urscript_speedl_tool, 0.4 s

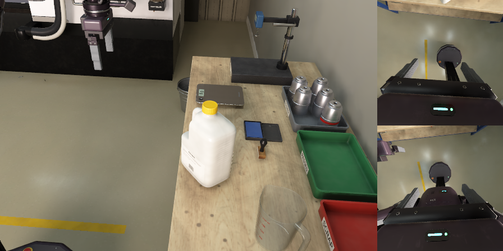R -368 134 592, 0 100 0, -7 0 -100, 110. L -230 399 834, 0 100 0, -7 0 -100, 110. Camera 795, 2 61 79, 100 -3 0

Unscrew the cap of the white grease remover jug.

speedl(in_tool([0.000, 0.002, 0.001, 0.00, 0.00, 0.00]), a=5) # right
rq_move(0) # right
speedl(in_tool([0.012, -0.088, 0.008, -0.01, 0.40, 0.08]), a=5) # left
rq_move(83) # left
